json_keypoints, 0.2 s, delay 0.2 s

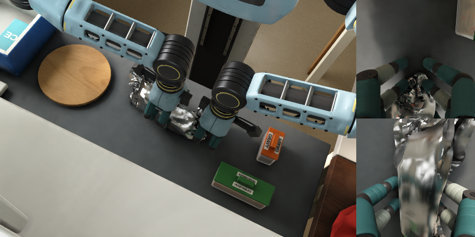R 324 -7 21, 0 0 -100, -99 12 0, 44, tips 19 -29 131, 19 31 131, -19 29 131, -19 -30 131. L 328 115 26, 0 0 -100, 99 -12 0, 20, tips 18 18 131, 19 -18 131, -19 -18 131, -19 18 131. Base. Camera 721 120 834, -43 -10 -90, -42 90 11
{"right": {"points": [324.0, -6.4, 140.9, 355.2, -10.6, 20.9, 291.9, -3.2, 21.0], "thumb": [18.5, -28.8, 130.8], "index": [18.6, 31.1, 130.8], "middle": [-18.6, 28.8, 130.6], "ring": [-18.6, -30.3, 130.9]}, "left": {"points": [328.3, 115.6, 146.1, 348.4, 113.0, 26.1, 308.5, 117.6, 26.1], "thumb": [18.4, 18.0, 131.0], "index": [18.6, -18.3, 131.3], "middle": [-18.6, -18.0, 131.1], "ring": [-18.6, 18.3, 131.2]}, "base": [0.0, 0.0, 0.000]}

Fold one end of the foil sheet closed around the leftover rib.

{"right": {"points": [323.8, -6.4, 140.7, 347.8, -9.6, 20.7, 299.3, -4.0, 20.8], "thumb": [18.6, -22.8, 129.8], "index": [18.6, 19.1, 128.8], "middle": [-18.6, 20.0, 128.8], "ring": [-18.6, -19.5, 128.9]}, "left": {"points": [326.7, 126.2, 179.3, 346.7, 119.9, 59.4, 306.8, 124.6, 59.2], "thumb": [18.4, 18.3, 130.7], "index": [18.6, -18.4, 131.2], "ring": [-18.6, 18.7, 131.3]}, "base": [0.0, -0.1, 0.000]}
